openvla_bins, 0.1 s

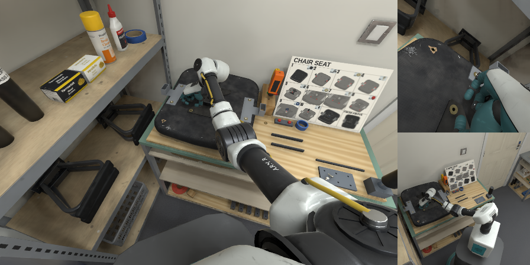R -33 -128 807, -1 62 78, -95 -25 20, 16, tips 17 25 106, 18 69 108, 6 43 74, -10 40 66, -21 39 60. Base. Head -20 50. Camera 677, 1 -63 -78

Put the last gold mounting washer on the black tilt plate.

139 128 120 128 131 132 42 128 128 128 128 128 128 128 128 128 128 128 128 128 128 128 128 128 128 128 128
